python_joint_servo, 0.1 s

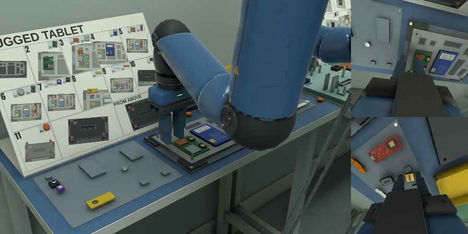R joints 8 9 84 0 -93 -80, 488 -270 17, 0 0 -100, 95 -30 0, 34. L joints -17 1 100 1 -101 17, 424 106 52, 0 -1 -100, 0 -100 1, 26. Torso joints 751. Base. Camera -173 591 487, 69 -57 -45, -64 -77 0
right.servo_j([0.132, 0.156, 1.463, -0.001, -1.621, -1.393])
right.gripper.move(0.034)
left.servo_j([-0.303, 0.011, 1.747, 0.010, -1.754, 0.301])
left.gripper.move(0.026)
torso.move(0.751)
base.move(0.000, 0.000, 0.000)

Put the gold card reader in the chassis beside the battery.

right.servo_j([0.132, 0.156, 1.461, -0.001, -1.619, -1.392])
right.gripper.move(0.000)
left.servo_j([-0.141, -0.011, 1.771, 0.003, -1.757, 0.138])
